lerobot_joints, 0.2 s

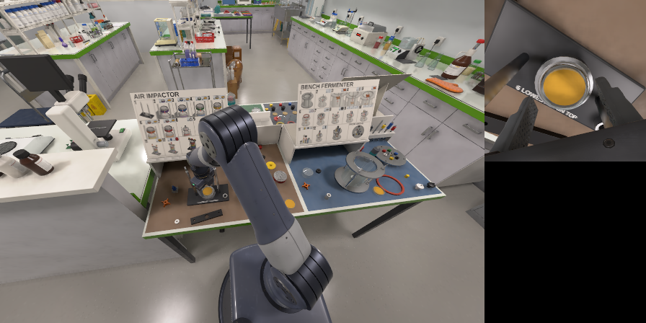R joints -35 50 84 0 46 -16, 456 273 63, 0 0 -100, 77 -63 0, 68. Torso joints 528. Base. Head -6 49. Camera 19 147 751, 65 -7 -75, -11 -99 0
{"j1.pos": -34.5, "j2.pos": 49.7, "j3.pos": 84.1, "j4.pos": 0.1, "j5.pos": 46.3, "j6.pos": -16.2, "grip.pos": 62, "t1.pos": 528.1, "forward.pos": 0.0, "left.pos": 0.0, "turn_left.pos": 0.0, "pan.pos": -6.1, "tilt.pos": 49.0}

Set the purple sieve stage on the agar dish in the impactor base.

{"j1.pos": -34.5, "j2.pos": 44.9, "j3.pos": 83.4, "j4.pos": 0.1, "j5.pos": 51.8, "j6.pos": -16.2, "grip.pos": 62, "t1.pos": 528.2, "forward.pos": 0.0, "left.pos": 0.2, "turn_left.pos": 0.0, "pan.pos": -6.1, "tilt.pos": 49.0}
